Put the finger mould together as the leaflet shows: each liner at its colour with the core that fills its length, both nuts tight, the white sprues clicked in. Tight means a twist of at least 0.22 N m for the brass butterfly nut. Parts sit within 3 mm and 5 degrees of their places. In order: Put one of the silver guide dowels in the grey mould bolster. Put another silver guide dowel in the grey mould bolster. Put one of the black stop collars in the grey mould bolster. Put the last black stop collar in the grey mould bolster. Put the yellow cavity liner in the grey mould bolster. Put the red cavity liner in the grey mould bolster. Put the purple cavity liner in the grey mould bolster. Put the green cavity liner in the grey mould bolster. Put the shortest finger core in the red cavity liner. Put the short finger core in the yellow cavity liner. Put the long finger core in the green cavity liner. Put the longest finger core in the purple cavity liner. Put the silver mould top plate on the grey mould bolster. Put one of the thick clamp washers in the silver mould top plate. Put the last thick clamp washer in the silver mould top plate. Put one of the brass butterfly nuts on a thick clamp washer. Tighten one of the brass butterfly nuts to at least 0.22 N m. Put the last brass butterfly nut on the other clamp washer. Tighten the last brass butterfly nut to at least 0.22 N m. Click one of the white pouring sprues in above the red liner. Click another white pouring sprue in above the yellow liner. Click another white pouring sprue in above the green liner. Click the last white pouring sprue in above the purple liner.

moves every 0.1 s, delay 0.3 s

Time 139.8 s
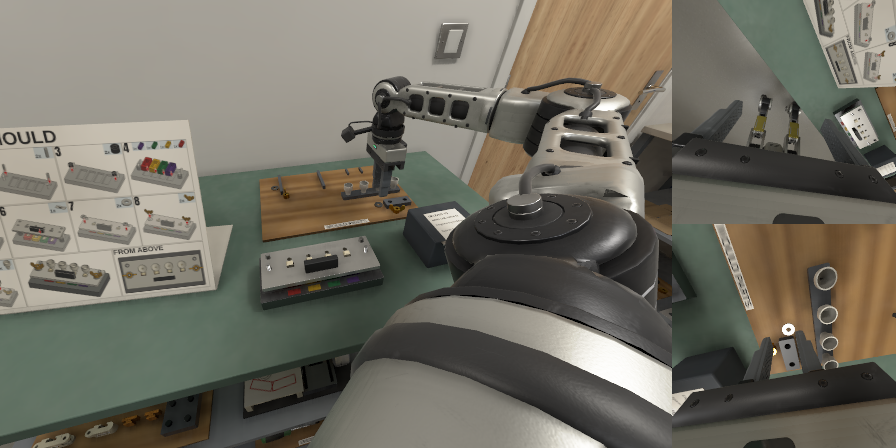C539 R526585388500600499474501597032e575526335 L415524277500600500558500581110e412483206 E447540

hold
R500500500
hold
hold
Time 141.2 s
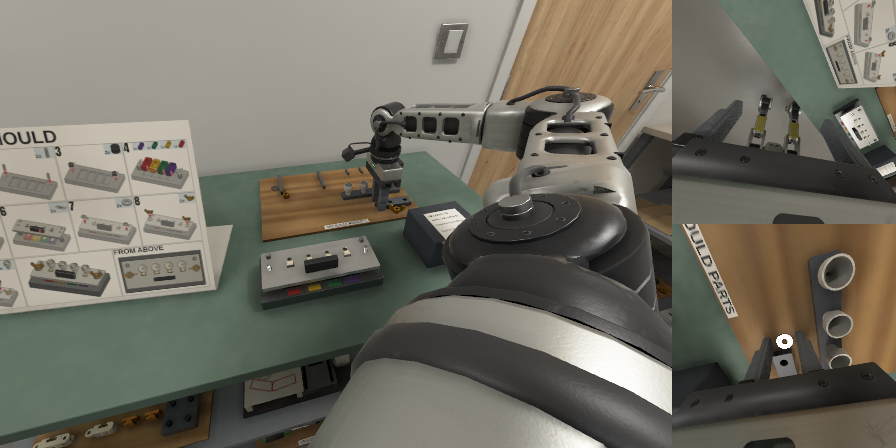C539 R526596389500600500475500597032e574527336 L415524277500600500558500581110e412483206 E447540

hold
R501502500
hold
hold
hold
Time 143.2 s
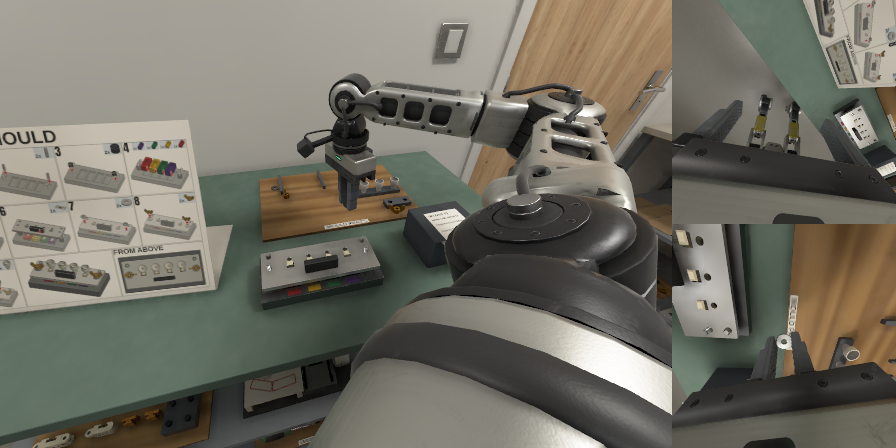C539 R503579363500600501445500583020e571528338 L415524277500600500558500581110e412483206 E447540

R466504462500485500500
R465503463499486501500
R465502464499486501500
R469504467500489500500
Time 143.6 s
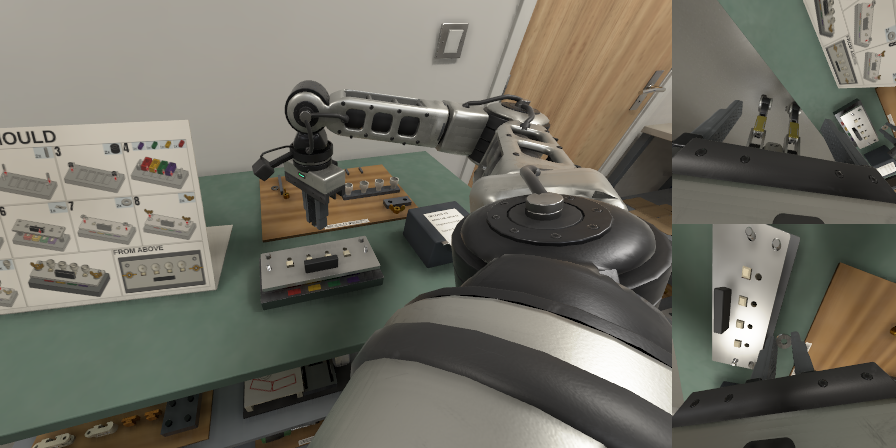C539 R486579344501600501425500566020e555535345 L415524277500600500558500581110e412483206 E447540

R475506472500492500500
R485505483
R494504493
hold
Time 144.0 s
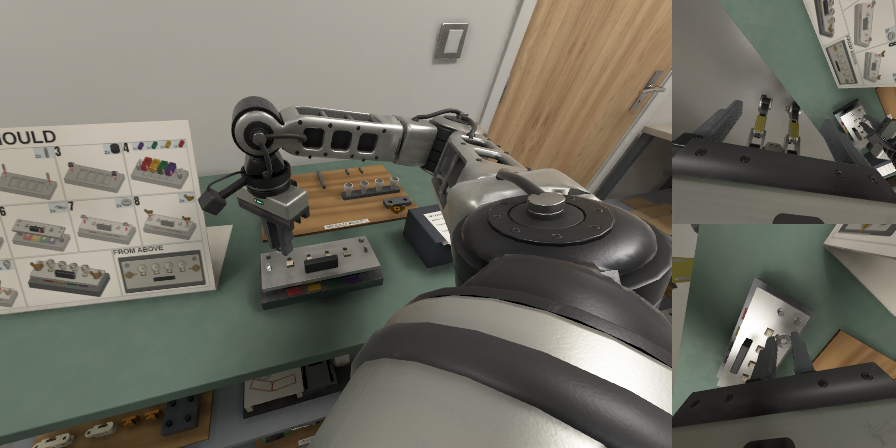C539 R473580330500600500415500553020e542539348 L415524277500600500558500581110e412483206 E447540

R500501499
hold
hold
hold
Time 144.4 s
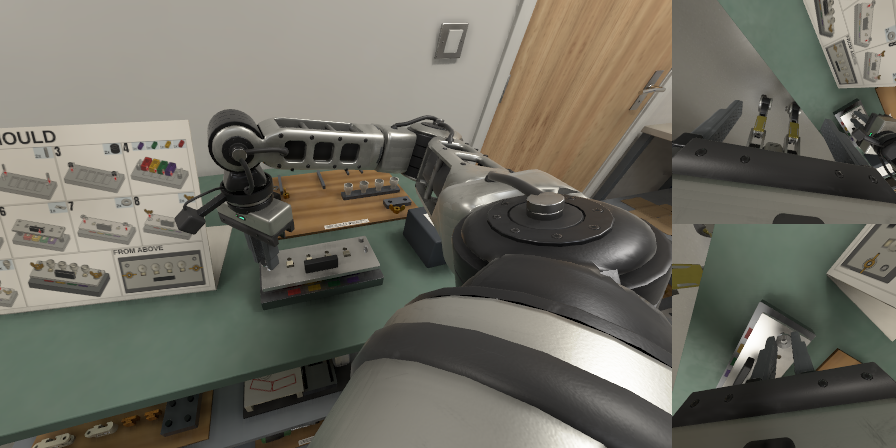C539 R469582325500600500413500550020e536541348 L415524277500600500558500581110e412483206 E447540

hold
hold
R501501500
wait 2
R500503500
R500505500
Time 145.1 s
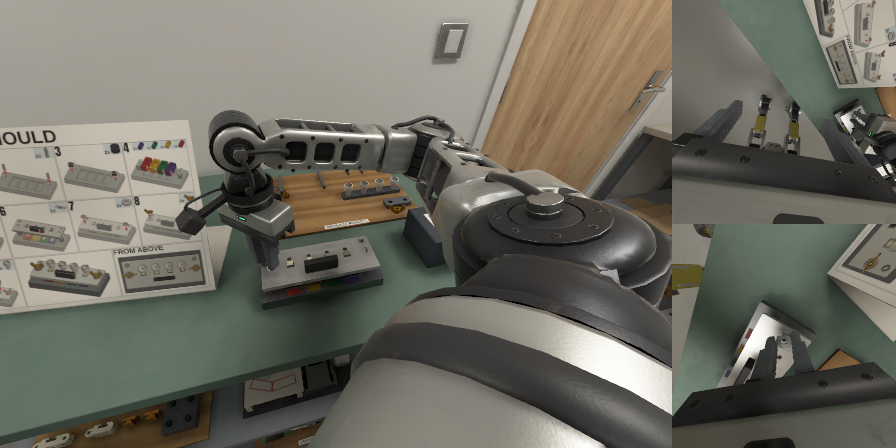C539 R469582325500600500413500550020e536541348 L415524277500600500558500581110e412483206 E447540

R501506500
R501506500
R501506500
R501505500
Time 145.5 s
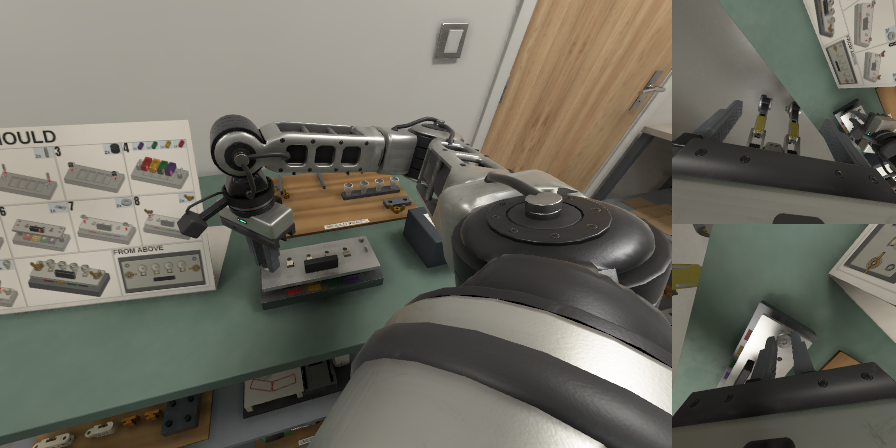C539 R469584325500600500413500550020e537541348 L415524277500600500558500581110e412483206 E447540

hold
hold
R500500500500500499515
R500500500500500499509
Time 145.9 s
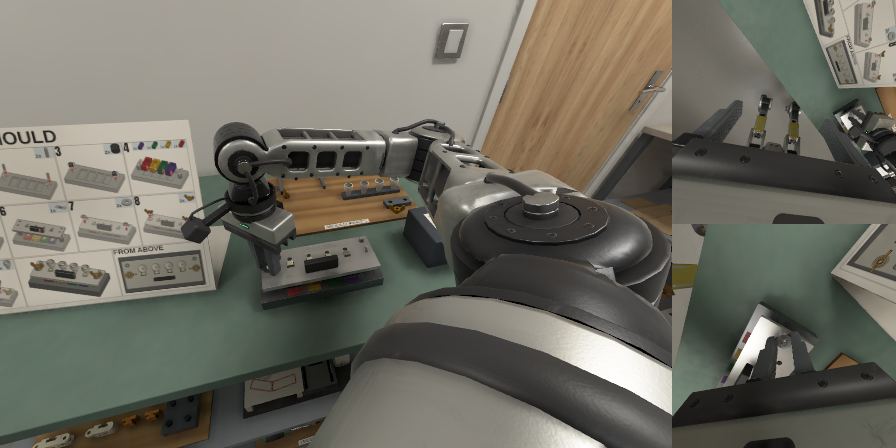C539 R469586325500600500413500550020e537542348 L415525277500600500558500581110e412483206 E447540

R500500500
hold
hold
hold
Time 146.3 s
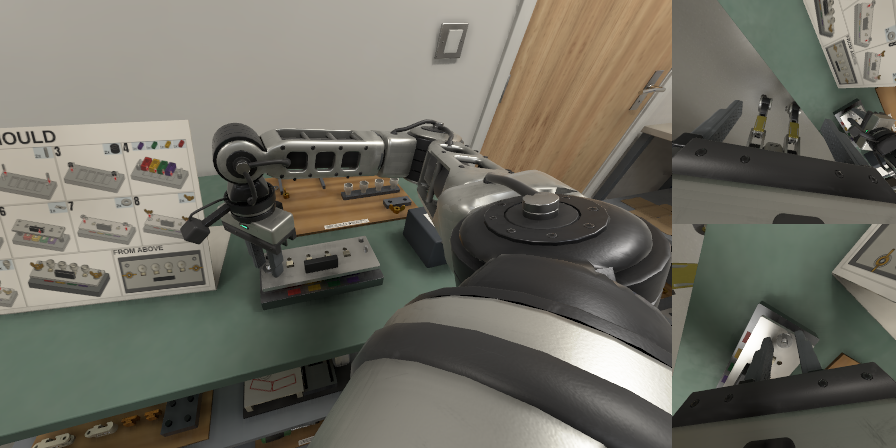C539 R469586325500600500413500550029e537542348 L415524277500600500558500581110e412483206 E447540

hold
R500492501
R500483502
R500472504
R499464506e497484503
R498463512498505501500
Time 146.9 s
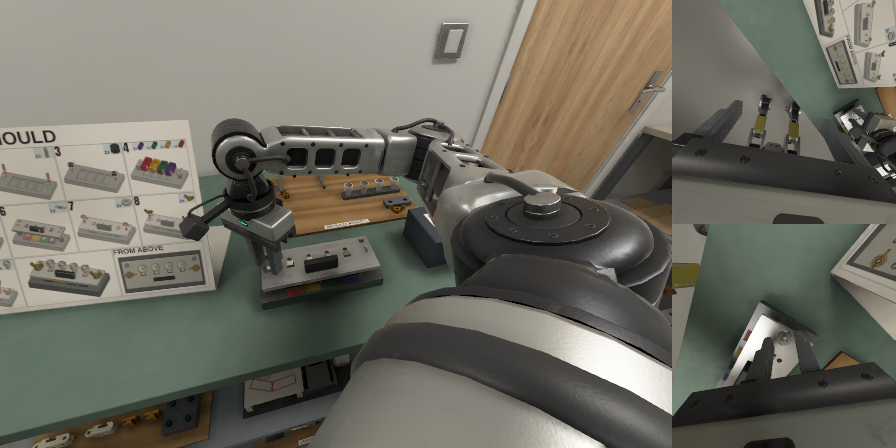C539 R469582326500600500413500550029e537541348 L415524277500600500558500581110e412483206 E447540

R497468519497511502494
R496476526496514503500
R494482532496515503500e504491500
R493488536496516504504 Le500500500
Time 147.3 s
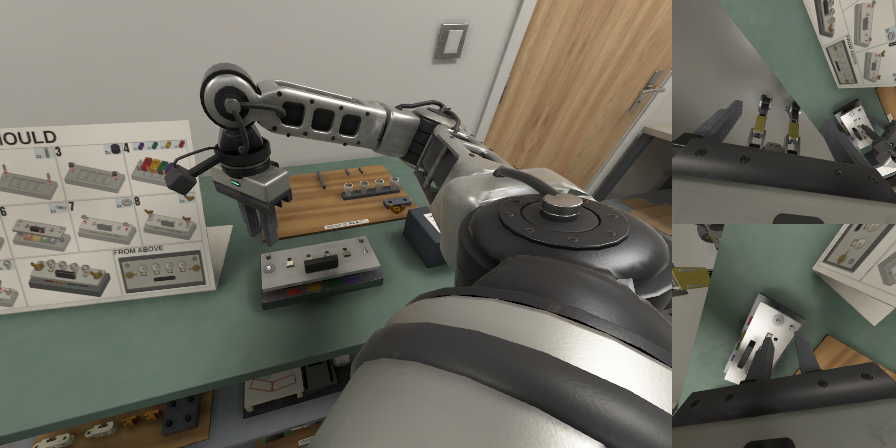C539 R469569330499600498416500555029e536536349 L415525277500600500558500581110e412483206 E447540

R492493538497516504500
R492497538497516504500
R492498537497517505500
R493499538498517505500
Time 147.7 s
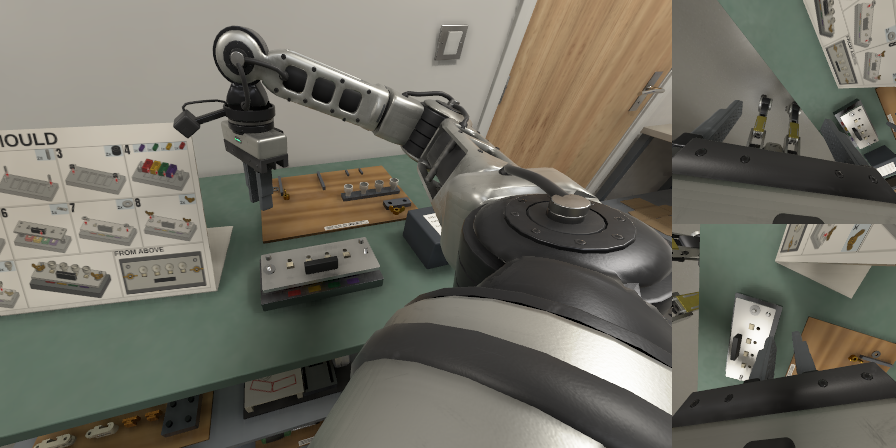C539 R465561346492599492434501575023e537533349 L415525277500600500558500581110e412483206 E447540

R492499540498517505500
R491499540498516505500
R491499539499516506500
R492499540499517506500
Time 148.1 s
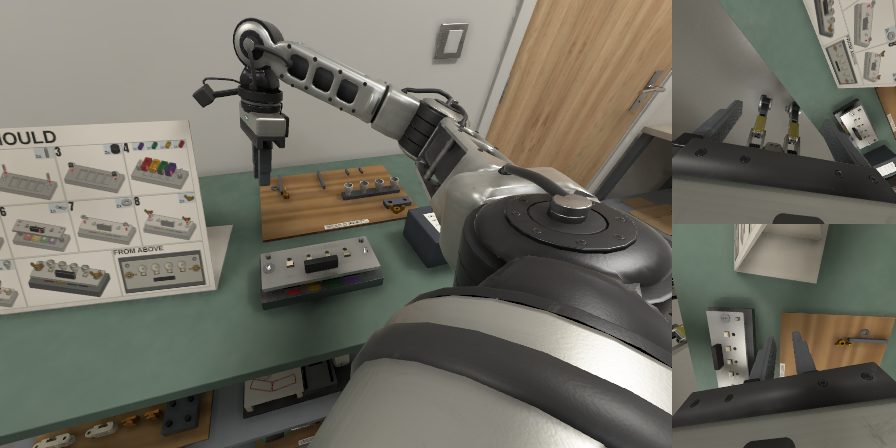C539 R462561361484598491452500588023e536533349 L415525277500600500558500581110e412483206 E447540

R493500541500517506500
R492502541500516505500
R492504540500516505500
R492509538501517506500
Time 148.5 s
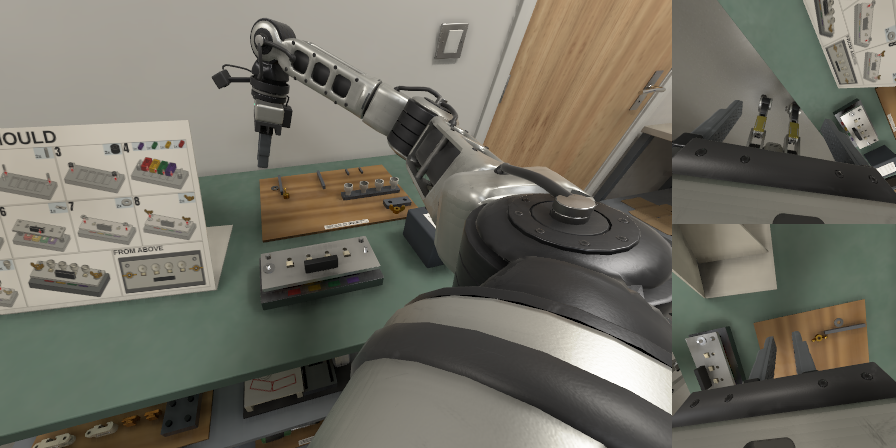C539 R458560379473596493476501597023e532533349 L415525277500600500558500581110e412483206 E447540

R492515535501517506500
R493522532501516506500
R494527528502515506500
R496533522502514504500
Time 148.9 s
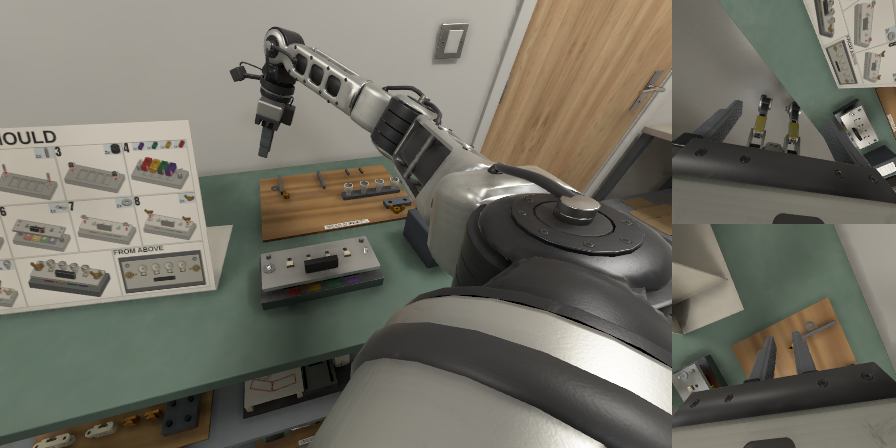C539 R454564398464593501504500600023e524532349 L415525277500600500558500581110e412483206 E447540

R496537515501511503500
R497536508501506502500
R499531504
R500520502
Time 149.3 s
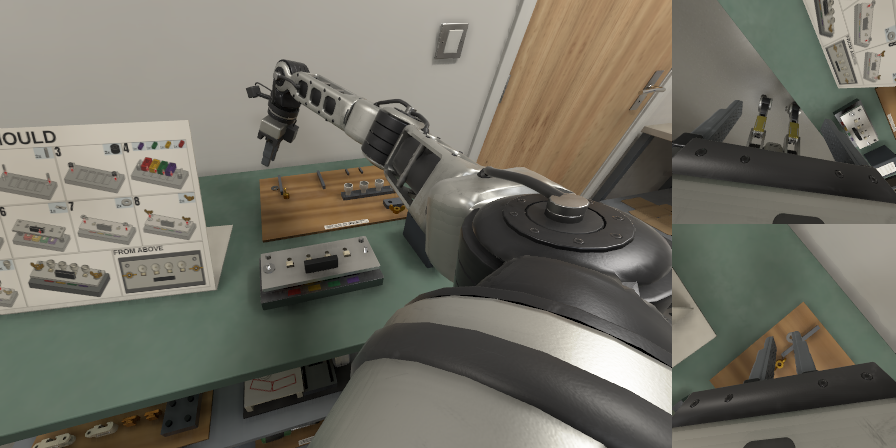C539 R452578408459591510524500597023e521538348 L415525277500600500558500581110e412483206 E447540

R500509500
R499503499
hold
R500500500
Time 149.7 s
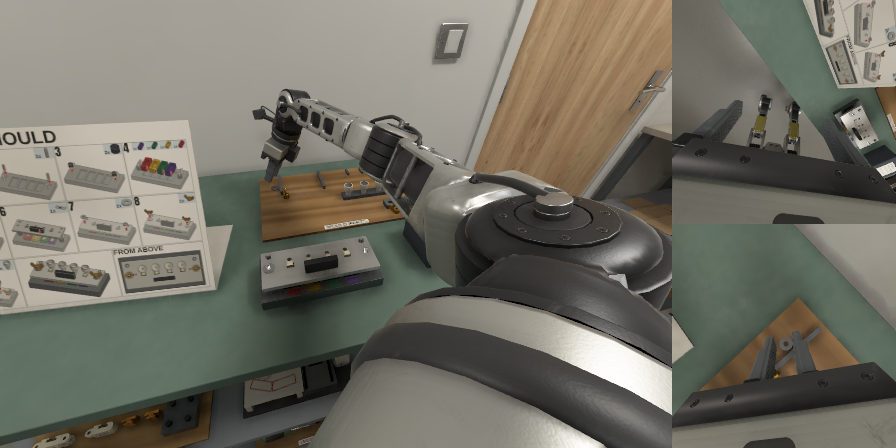C539 R452588409458590511526500597023e521541347 L415525277500600500558500581110e412483206 E447540

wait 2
R500501500500500500476
R500503500
R500505500
R500506499
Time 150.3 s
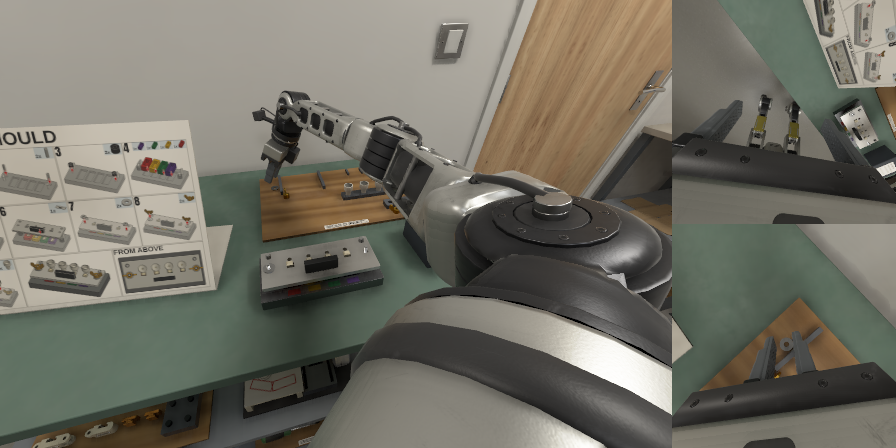C539 R452588409458590512526500597021e521542347 L415525277500600500558500581110e412483206 E447540

R500506499
R500506500
R500506501
R499506501
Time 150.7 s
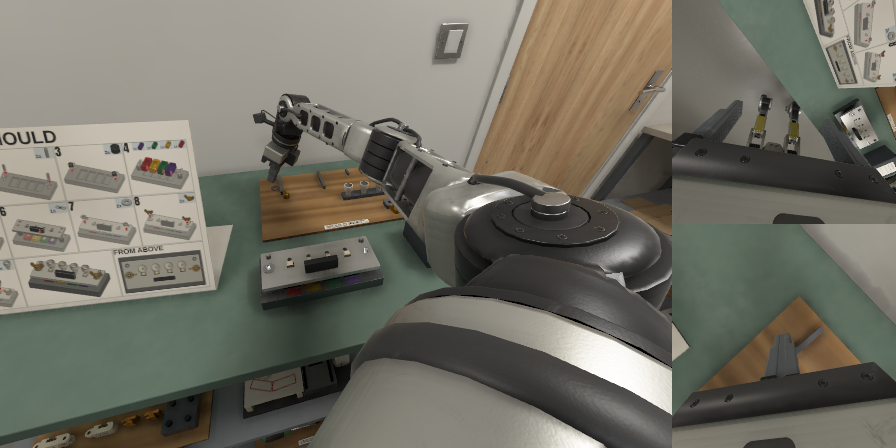C539 R452590409458590512526500597000e521543347 L415525277500600500558500581110e412483206 E447540

R499504500
R500503500
R501502500
hold
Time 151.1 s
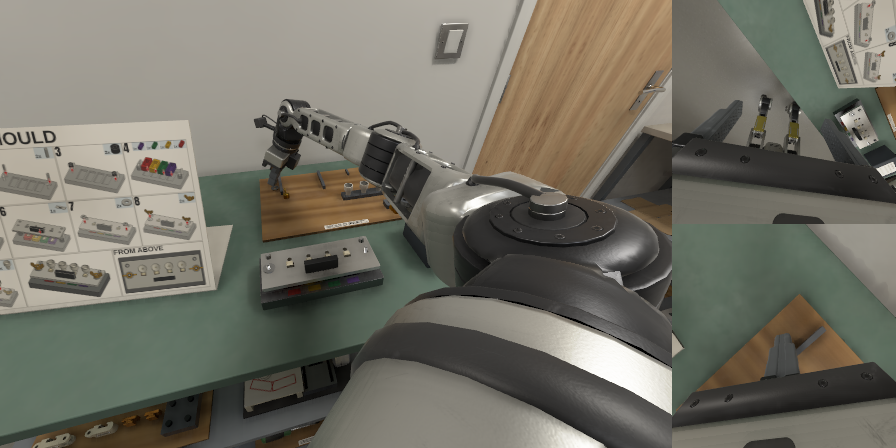C539 R452592409458590512526500597000e521543347 L415525277500600500558500581110e412483206 E447540

hold
hold
R501502500
R501504500
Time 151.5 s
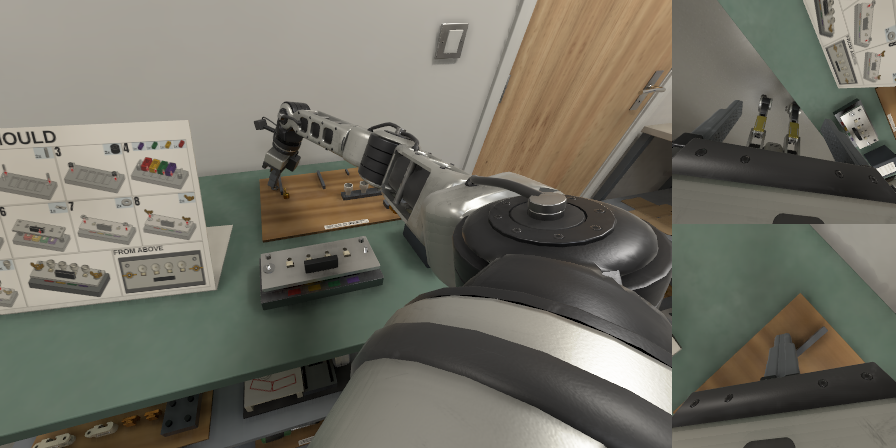C539 R452593409458590512526500597000e521544347 L415525277500600500558500581110e412483206 E447540

hold
R500500500
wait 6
R499500500
R499501500
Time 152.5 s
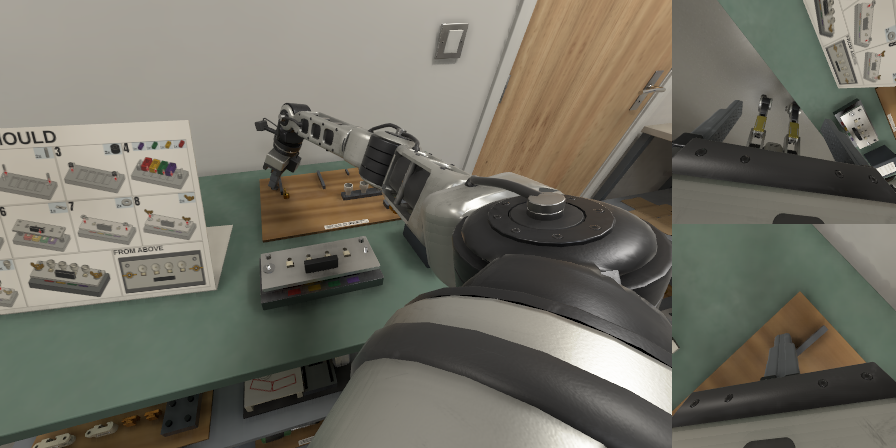C539 R452594409458590512526500597000e521544347 L415525277500600500558500581110e412483206 E447540

hold
R499502500
R499502499
R499502497
R500503495
R500503491
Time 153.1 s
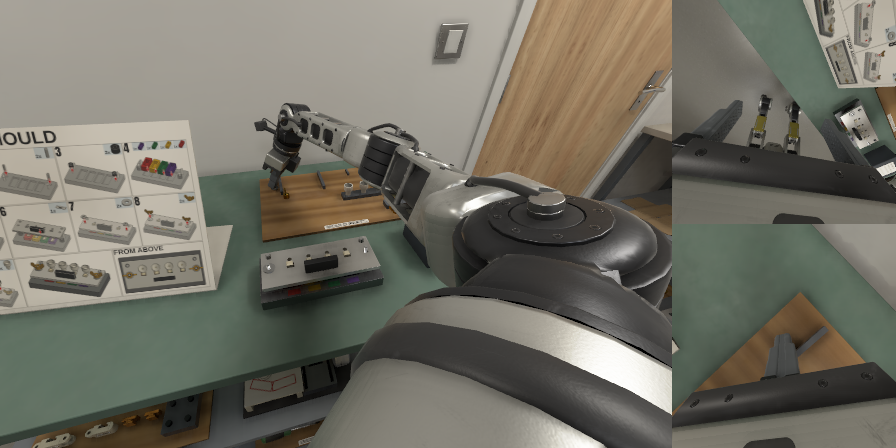C539 R452594409458590512526500597000e521544347 L415525277500600500558500581110e412483206 E447540

R500503488
R500503486
R499504485
R499504484499500500500
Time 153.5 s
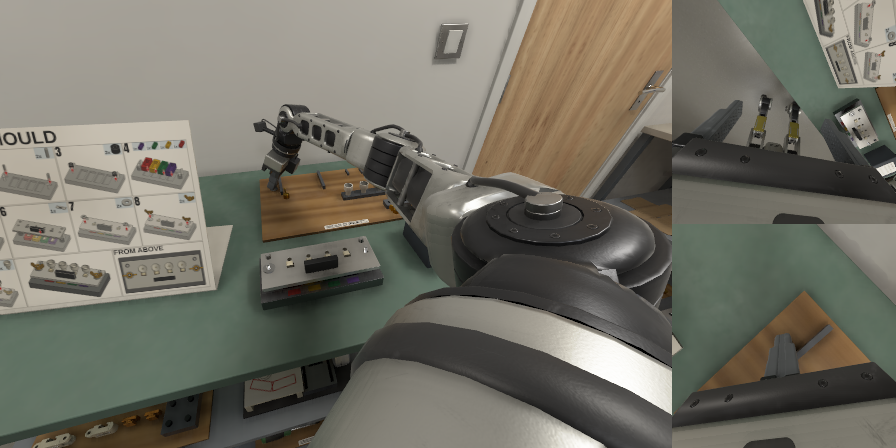C539 R451594407458590512526499597000e523545347 L415525277500600500558500581110e412483206 E447540

R500504484
R500504485
R500504488
R499504490
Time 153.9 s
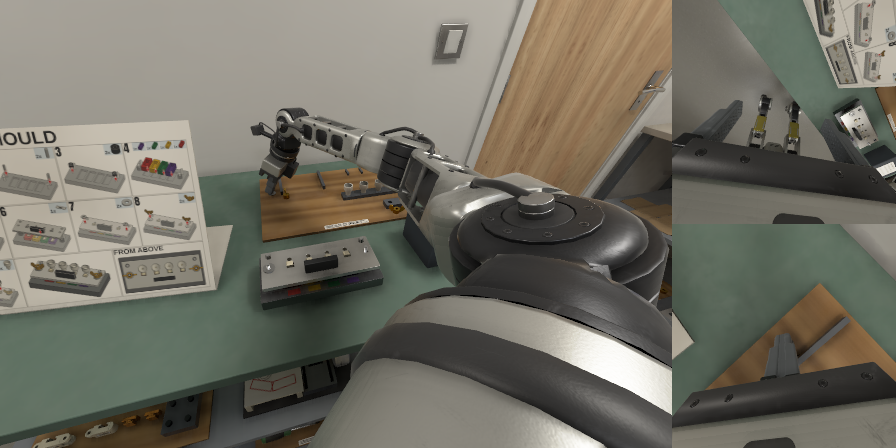C539 R451594400458590512526499596000e531546347 L415525277500600500558500581110e412483206 E447540

hold
R500504497
hold
hold
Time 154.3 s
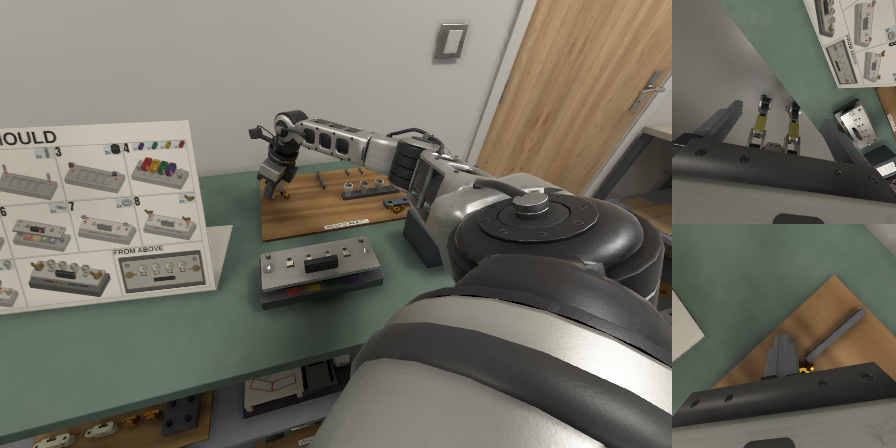C539 R451594396458590512526499596000e533546347 L415525277500600500558500581110e412483206 E447540

R500496500
R500491499499500499500
R500490499498500494500
R502493499497500489500
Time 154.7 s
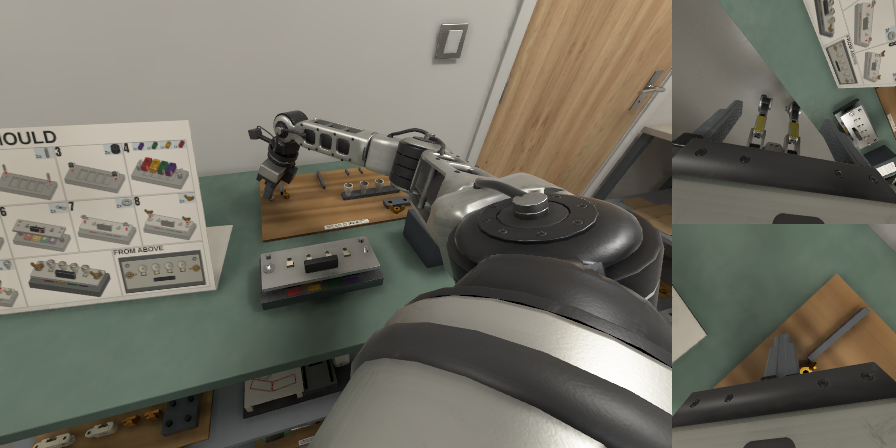C539 R451594395458590512526500596000e534546347 L415525277500600500558500581110e412483206 E447540

R503496500496500486500
R504498500495500484533
R503497501495500483500
R503497501495501483500
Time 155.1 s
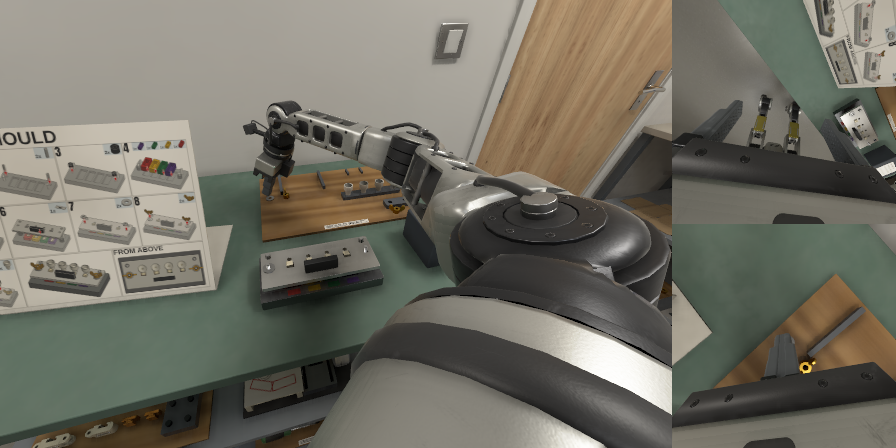C539 R452591395468594509526500596000e526543348 L415525277500600500558500581110e412483206 E447540

R502498502496501486500
R501500502498500490500
R501500501499500494500
hold
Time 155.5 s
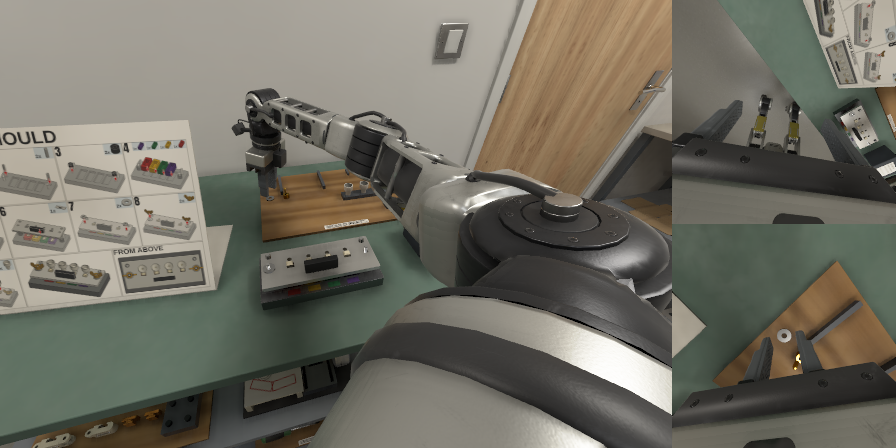C539 R453590395490600502527501596033e513539346 L415525277500600500558500581110e412483206 E447540

hold
hold
hold
R498504500
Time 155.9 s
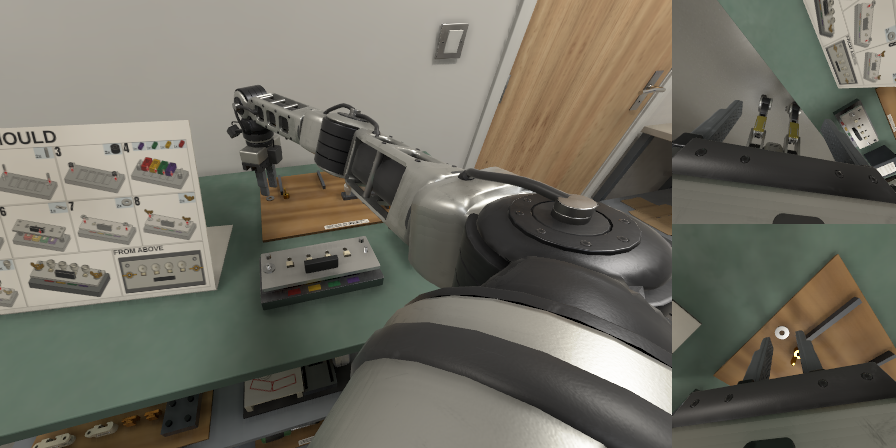C539 R454589396500600500527500596033e503536343 L415525277500600500558500581110e412483206 E447540

R498508499
R498512499
R500514499
R500512499
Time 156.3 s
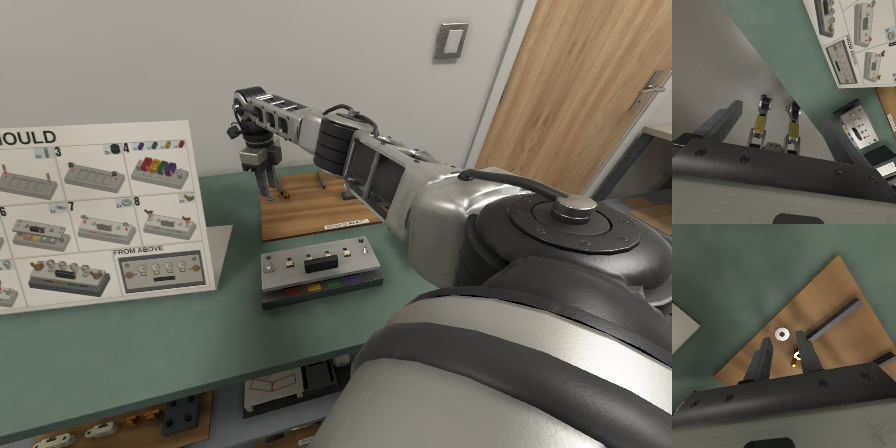C539 R453591396500600500527500596033e503536343 L415525277500600500558500581110e412483206 E447540

R500507500
R500503500
R500502500
hold
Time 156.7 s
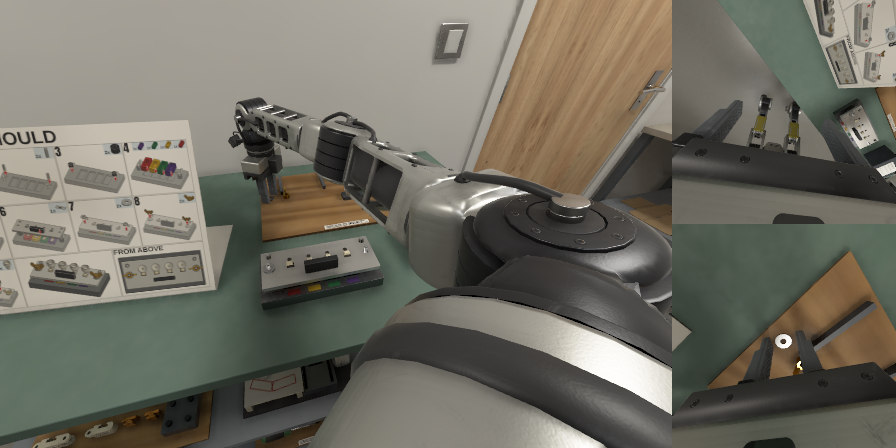C539 R453596395500600500527500596033e502539343 L415525277500600500558500581110e412483206 E447540

hold
R500503499
R501504499500500500477
hold
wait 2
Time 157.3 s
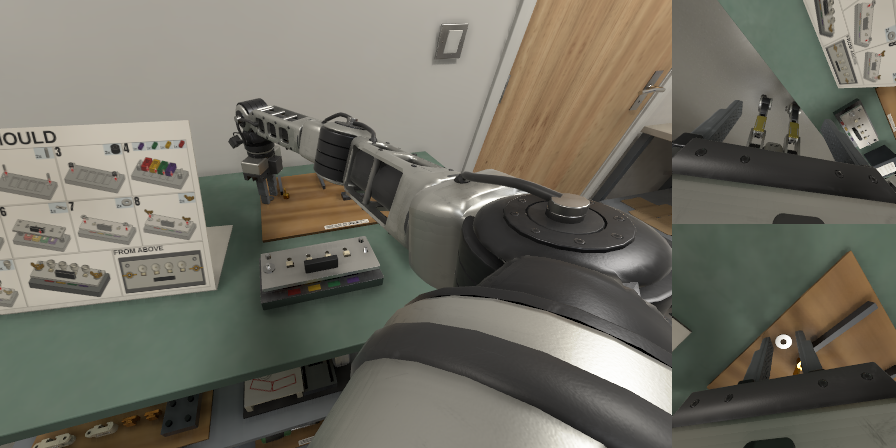C539 R453596395500600500527500596020e503539343 L415525277500600500558500581110e412483206 E447540

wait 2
R501496500
R502488498
R505476495
R509471491
R514474487499501500500
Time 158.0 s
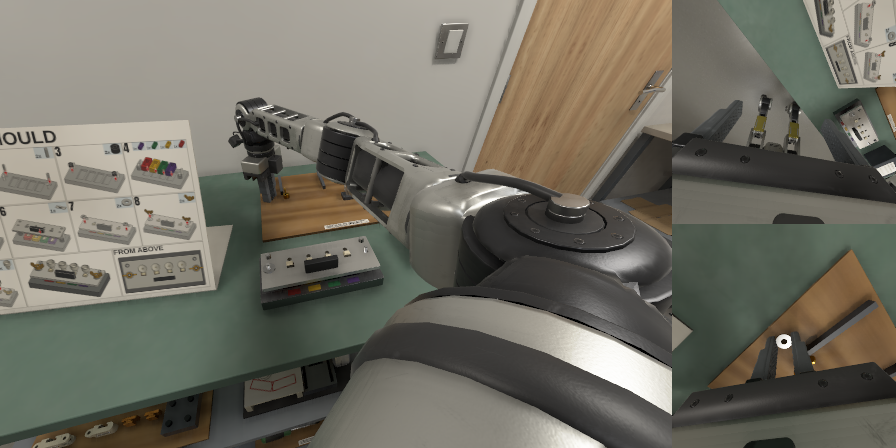C539 R454593395500600500527500596020e505538343 L415525277500600500558500581110e412483206 E447540

R518479482499502500500
R523484477499503500500
R528487473500504500500
R530492469499504500500
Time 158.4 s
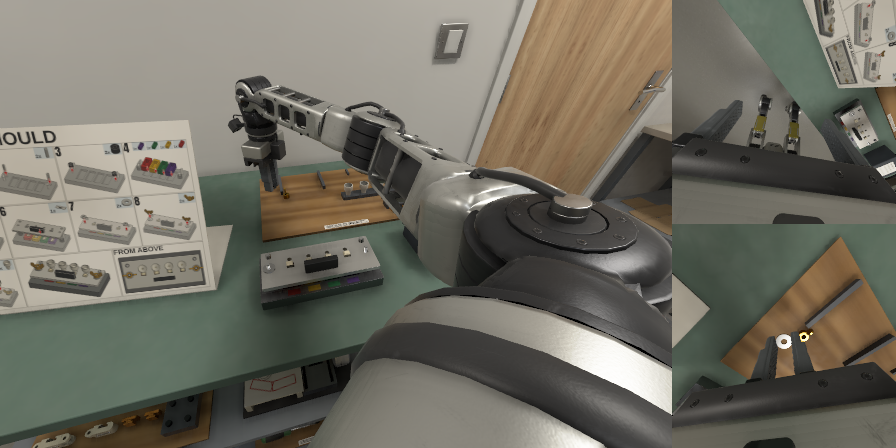C539 R458583390500600500528500596020e514536347 L415525277500600500558500581110e412483206 E447540

R531496466499505500500
R532497464499505500500
R533499464499505500500
R536500464499505500500
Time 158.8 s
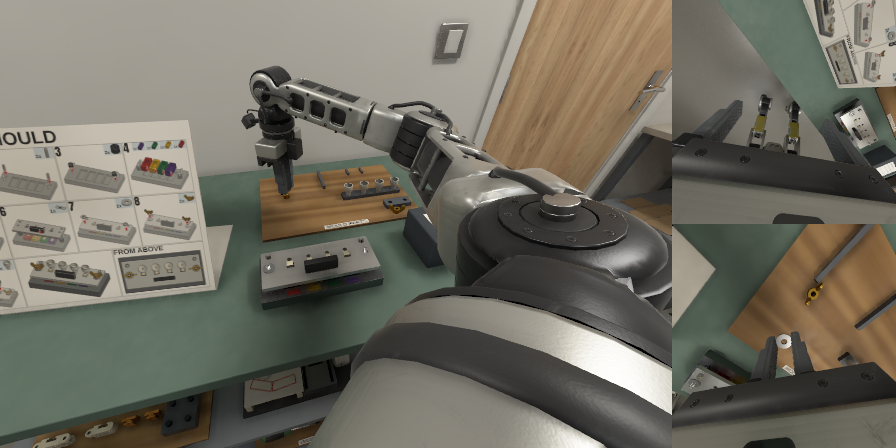C539 R473578376500600501535499594020e538537348 L415525277500600500558500581110e412483206 E447540

R538501463499504499500
R537502463499504500500
R536503463499505500500
R536503463499505500500
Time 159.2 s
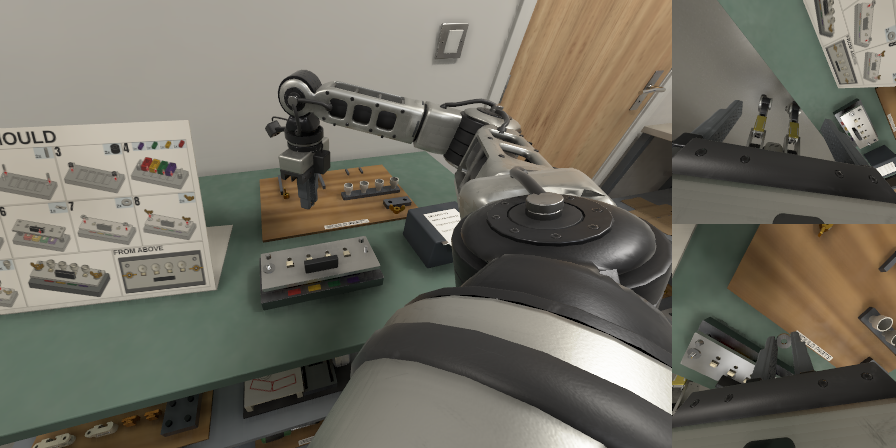C539 R487578362500600501540499591020e553535346 L415525277500600500558500581110e412483206 E447540

R536503465499505500500
R533504470499504500500
R527505476499502500500
R517505484499501500500
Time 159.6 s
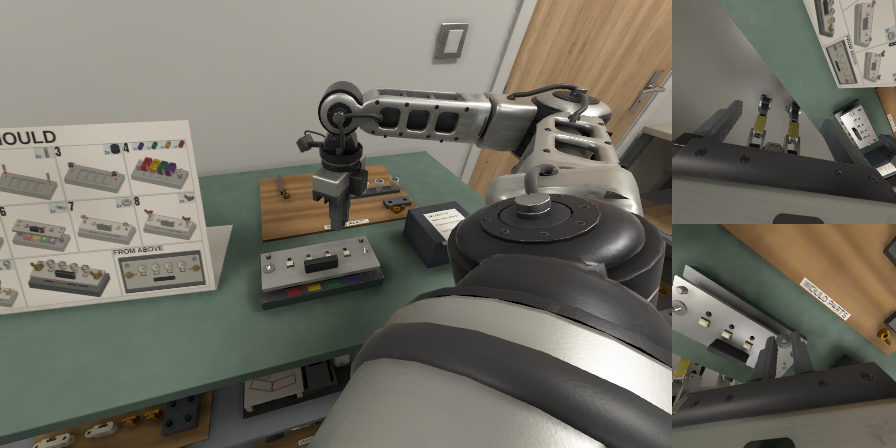C539 R503579346500600501547499588020e572527337 L415525277500600500558500581110e412483206 E447540

R508504493
hold
R501501500
hold
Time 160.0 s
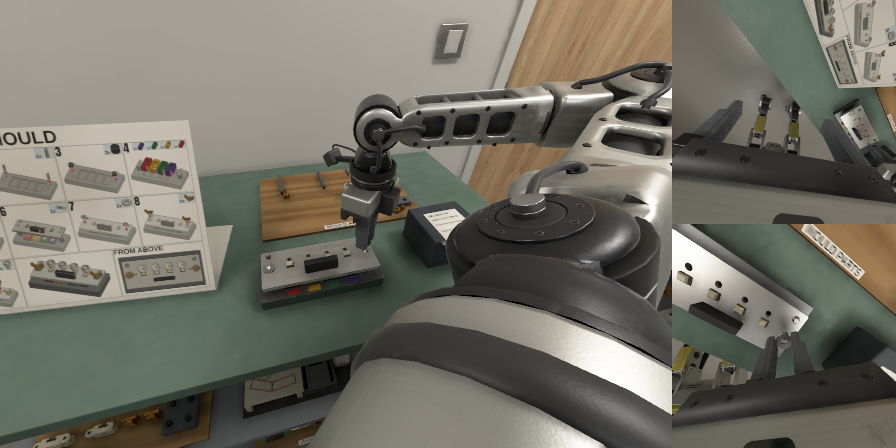C539 R513581337500600500549500587020e584520327 L415525277500600500558500581110e412483206 E447540

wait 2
R499501501
R499502501
R500504501
R500505500
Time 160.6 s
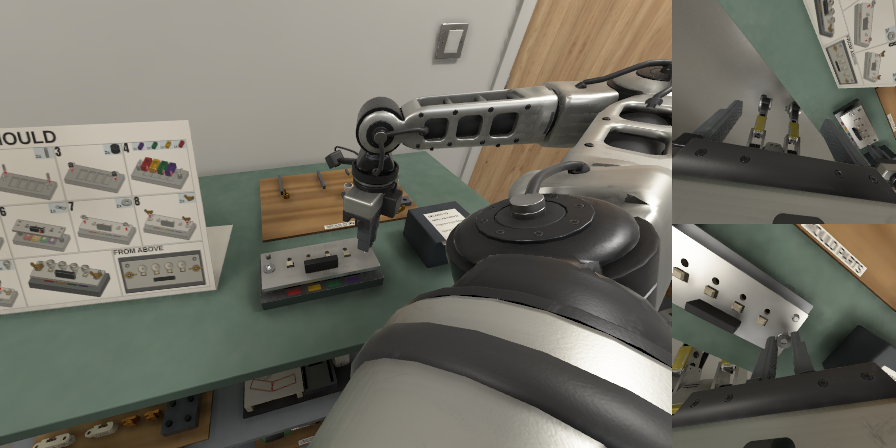C539 R514581337500600500549500587020e585519326 L415525277500600500558500581110e412483206 E447540

R500505500e499504501
R501506500
R501506500
R501505500
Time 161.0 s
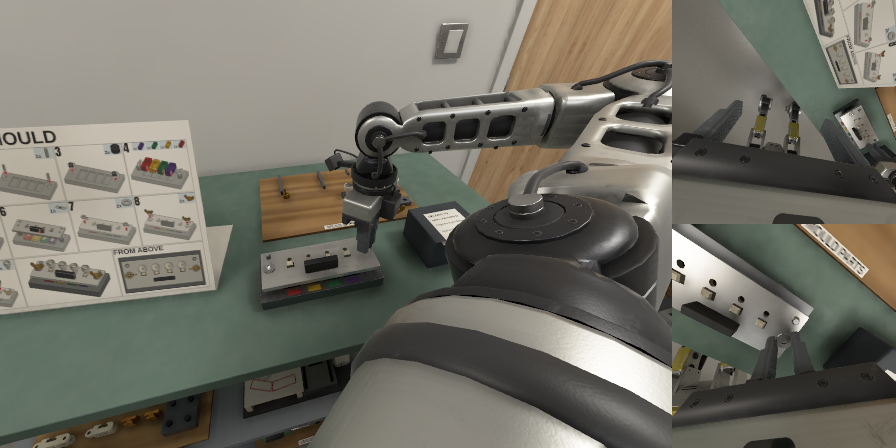C539 R513583337500600500549500587020e584519326 L415525277500600500558500581110e412483206 E447540

R500505500
R500505500
hold
hold
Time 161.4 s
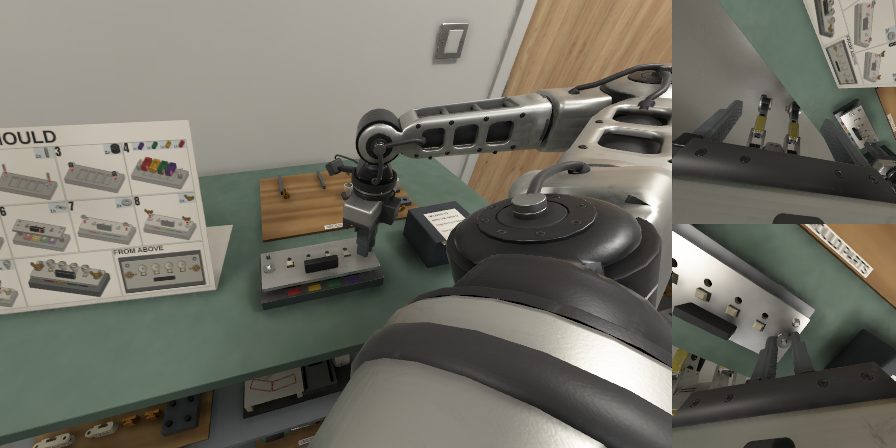C539 R514585337499600500549500587020e585520326 L415525277500600500558500581110e412483206 E447540

R501500500500500500514
R501500500500500500510
hold
hold
hold
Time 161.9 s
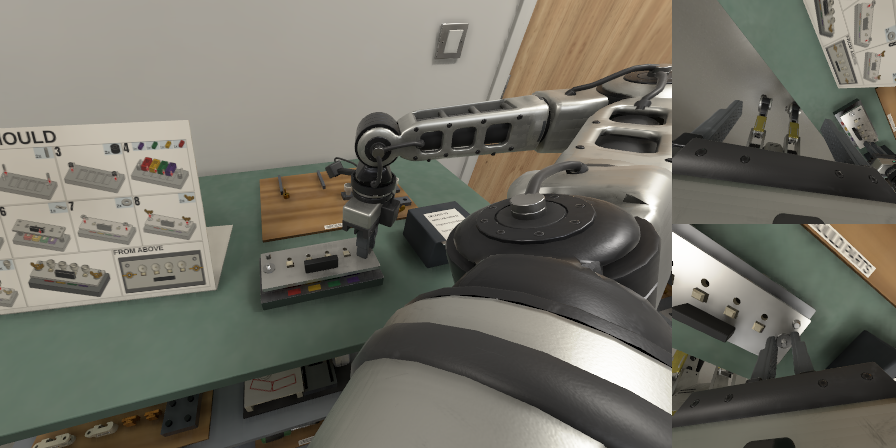C539 R514586337500600500549500587034e584520326 L415525277500600500558500581110e412483206 E447540

hold
R499494500
R498488502
R492486509500501500500
R485488518500504500500
